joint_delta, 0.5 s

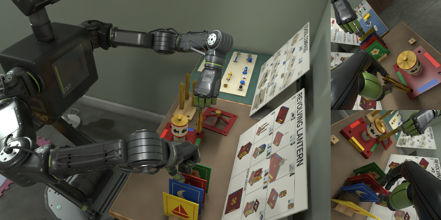R joints 92 41 -73 61 112 -78 -76, 615 -235 951, 31 0 -95, 0 100 0, 14, tips 14 32 124, 23 62 125, 6 61 125, -10 40 66, -21 39 59. L joints 86 13 -56 51 96 -92 -54, 579 43 948, 0 0 -100, 4 100 0, 3, tips 16 -34 124, 16 -59 126, 7 -45 63, -10 -43 56, -22 -41 51. Torso joints 294. Base. Camera 747 -643 1540, -30 70 -65, 92 38 -2

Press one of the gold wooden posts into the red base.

R500499500499500500500501t500500500i500500500m500500500r500500500l500500500 L520426495424481519494497t501489497i502512496m500500501r500501500l501501500 B500500500
